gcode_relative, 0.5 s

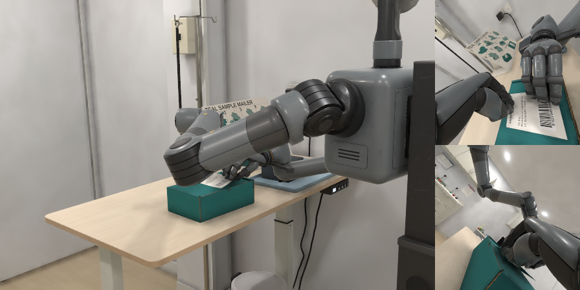R 515 89 980, 11 78 -61, -12 62 77, 0, tips 17 43 122, 24 55 124, 6 55 125, -13 54 120. L 597 125 996, 7 -9 -99, -64 76 -12, 0, tips 16 -40 123, 24 -52 124, 6 -50 124, -13 -52 121. Base. Camera -587 1022 1392, 76 -61 -21, -63 -78 -3

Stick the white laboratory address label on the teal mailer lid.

T1 G91 G1 X0.3 Y-0.2 Z0.7
T2 G91 G1 X-0.1 Y0.3 Z-0.3
